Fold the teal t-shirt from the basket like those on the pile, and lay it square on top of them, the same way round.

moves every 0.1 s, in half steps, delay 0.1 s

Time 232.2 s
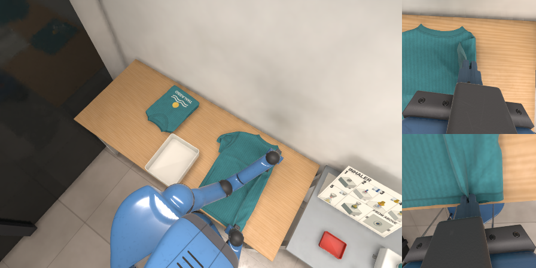C564 R547892273502597526583513446003e529863185 L620854379537585538572500430003e533838323

L549498465503504497500
L533496474
L516498485
L504498496499502499500
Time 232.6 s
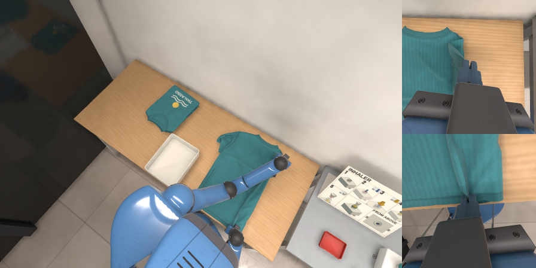C564 R547892273502597526583513446003e529863185 L630854372539584538570500429003e538834320

R499500501
hold
hold
hold
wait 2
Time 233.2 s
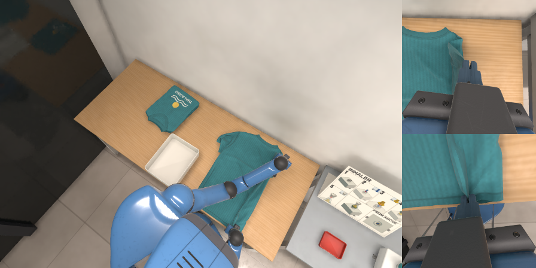C564 R547892274502597526583513446003e529863185 L630854372540584538569499428003e538834320

hold
L488498511501500501500
L474500522501502504500
L458504531501504507500
L446508539503506509500
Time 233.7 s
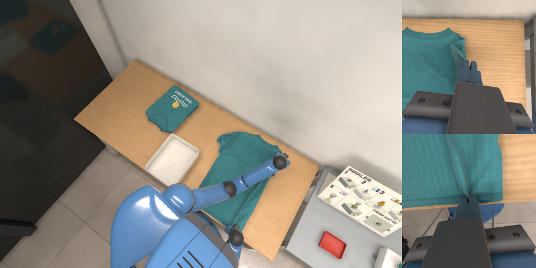C564 R547892274502597526583513446003e529863185 L628854374539584538569501428003e537834321

L442512540504508510500
L442516540502508511500
L443524539501510510500
L448530538503510509500
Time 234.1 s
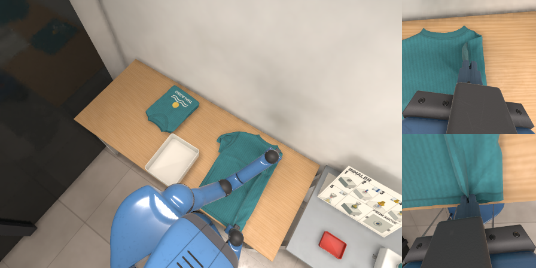C564 R547892274502597526583513446003e529863185 L615857383535586538565507424003e531838325

L451538535503510509500
L453542535503510509500
L456548535503510509500
L459552535503510509500
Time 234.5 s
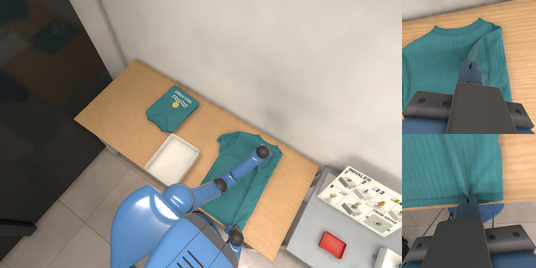C564 R547892274502597526583513446003e529863185 L604865391532588536558512419003e525842327

L464556531502512511500
L468558527501512510500
L472560520503512509500
L478560515501512507500
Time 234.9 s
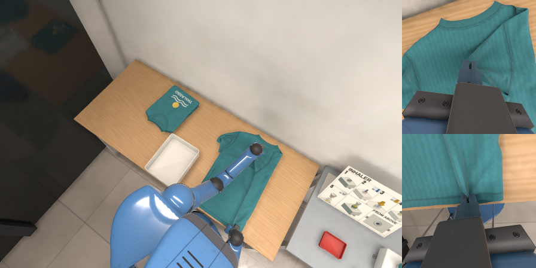C564 R547892274502597526583513446003e529863185 L596877398528589535550517415003e520845329

L485550511501510507500
L490536507500508506500
L494520503
L499506501500502500500
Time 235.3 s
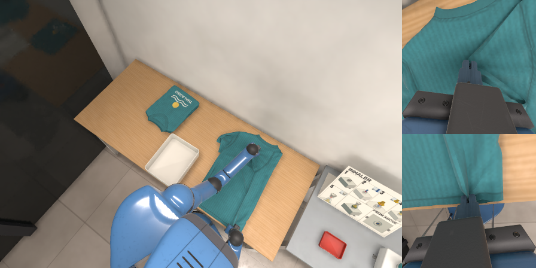C564 R547892274502597526583513446003e529863185 L593888401526591533542520411003e518846329

hold
hold
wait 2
L501498499
hold
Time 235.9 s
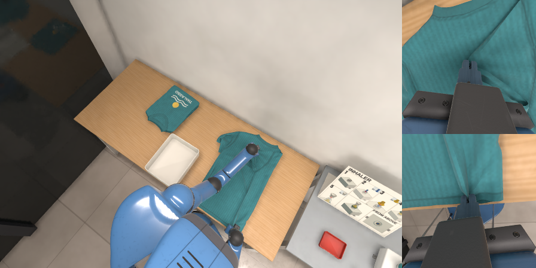C564 R547892274502597526583513446003e529863185 L593889401527591533541520411003e517846329

hold
hold
R500500497499500499527 L500506500500500500527
R499498496 L499512499
R499498496 L497510497
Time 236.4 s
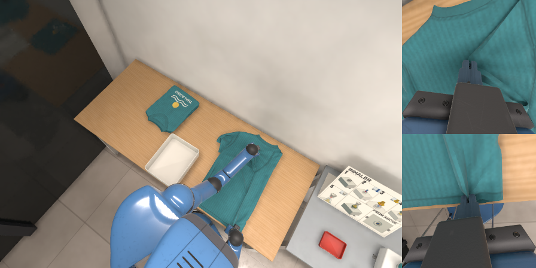C564 R547892273503597525583512446003e529863185 L593890401527591533541520411003e517846329

L499504499
hold
hold
R499494501 L497494500
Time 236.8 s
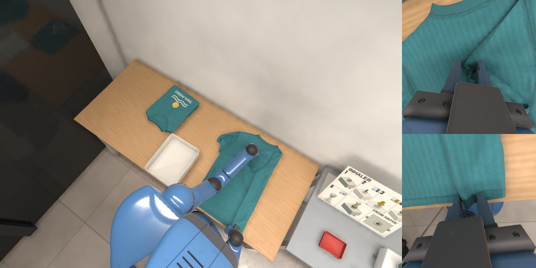C564 R546892273503597525583512446030e529863185 L593891401527591533541520411030e517846329

R499486501503500500500 L494486500
R499474501506500500500 L493472498
R499464501507500499500 L492460500
R500458503510500499500 L492452500499494496500
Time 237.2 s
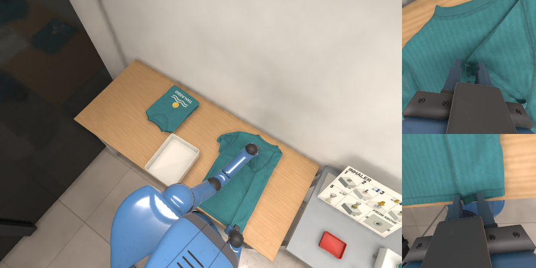C564 R546888273503596528583513446030e529863185 L592886401527591533541520411030e517846329

R501456504513500499500 L492452500499486493500
R501460504513500499500 L492456497497484491500
R503466503510500499500 L492462497497486491500
R501480501 L496476498500490494500
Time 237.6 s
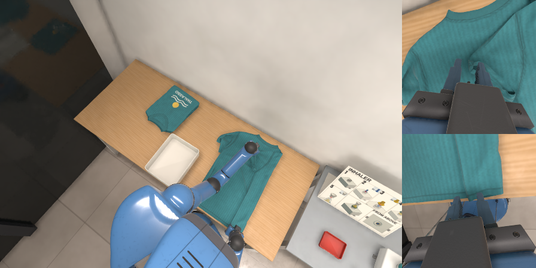C564 R546879274503593536583517448030e529862184 L590876400529590534550516415030e516847329

hold
hold
hold
L513504491497508500528
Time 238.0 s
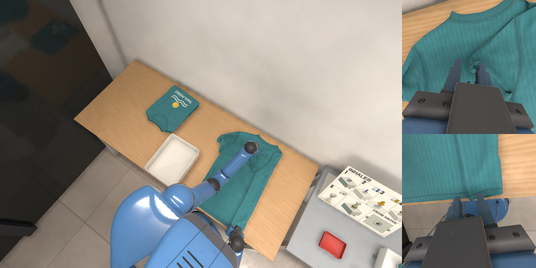C564 R547878274504593537583518448030e529863185 L589875400529589535553516417030e516847329

L526510478493514498500
L538518467492522497500
L545524463490530495500
L541528465487532495500
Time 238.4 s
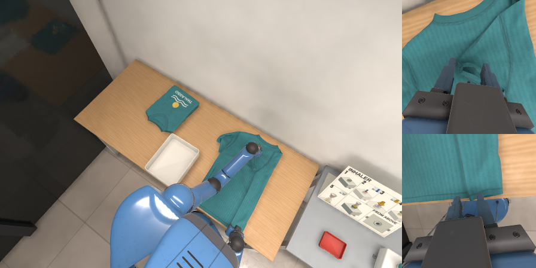C564 R547878274504593537583518448030e529863185 L596878395534590527542511410056e517846329

L534530469489530497500
L523534475490530498500
L515536478492528500500
L506534483494522500500
